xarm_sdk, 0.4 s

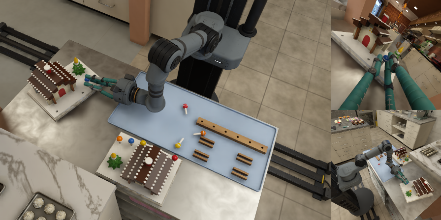R 526 -341 64, 7 -99 -10, -22 -12 97, 22. Base. Camera 1061 177 1008, -50 -16 -85, -43 90 8
arm.set_servo_cartesian([525.5, -340.7, 64.3, 96.0, -13.2, 2.6])
arm.set_gripper_position(145)
base.move(0.0, 0.0, 0.0)

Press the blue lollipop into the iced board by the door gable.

arm.set_servo_cartesian([525.1, -339.9, 67.1, 96.0, -13.2, 2.6])
arm.set_gripper_position(85)
base.move(0.0, -0.1, 0.0)
